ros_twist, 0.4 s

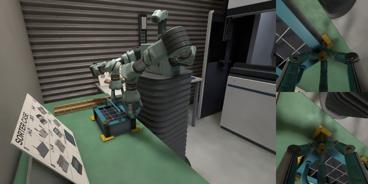R 357 -95 91, 0 0 -100, 7 100 0, 20, tips 0 -17 145, 16 9 145, -17 8 146. L 403 142 90, 0 0 -100, -95 33 0, 20, tips 0 19 145, 11 -13 144, -17 -4 144. Base. Camera 840 749 472, -59 -74 -32, -78 63 -3

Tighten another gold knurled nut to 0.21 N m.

right_twist: {linear: {x: 0.001, y: -0.002, z: -0.002}, angular: {x: 0.00, y: 0.00, z: 0.00}}
right_gripper: {position: 0.006}
right_thumb: {thumb_x: 0.000, thumb_y: 0.000, thumb_z: 0.000}
right_index: {index_x: 0.000, index_y: 0.000, index_z: 0.000}
right_middle: {middle_x: 0.000, middle_y: 0.000, middle_z: 0.000}
left_twist: {linear: {x: -0.001, y: 0.003, z: -0.002}, angular: {x: 0.01, y: 0.00, z: 0.27}}
left_gripper: {position: 0.005}
left_thumb: {thumb_x: 0.000, thumb_y: 0.000, thumb_z: 0.000}
left_index: {index_x: 0.006, index_y: 0.010, index_z: 0.000}
left_middle: {middle_x: 0.004, middle_y: -0.006, middle_z: 0.002}
cmd_vel: {linear: {x: 0.000, y: 0.000}, angular: {z: 0.000}}
